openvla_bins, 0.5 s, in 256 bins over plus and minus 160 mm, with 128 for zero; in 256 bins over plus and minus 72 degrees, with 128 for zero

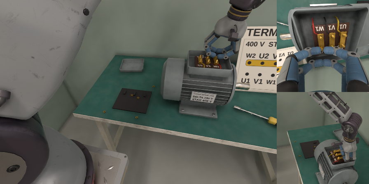R 304 -147 578, -4 62 79, -95 -26 16, 4, tips 18 -11 131, 18 9 130, -18 6 129, -18 -6 129. Base. Camera 535, -7 -73 -68

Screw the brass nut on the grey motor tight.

133 129 126 129 155 150 0 128 128 128 128 128 128 128 128 128 128 128 128 128 128 128
